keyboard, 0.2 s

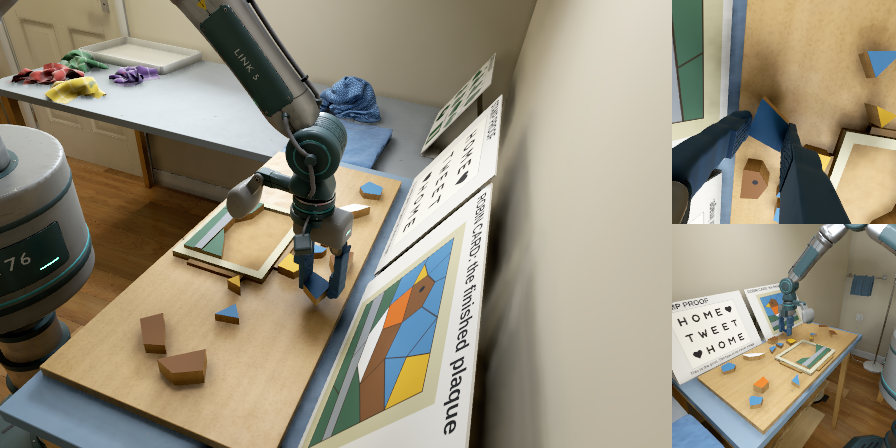R -1 503 540, 1 100 0, -90 0 44, 41. Camera 554, 5 58 81, 100 -9 0

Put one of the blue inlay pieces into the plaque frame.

> r15 x3
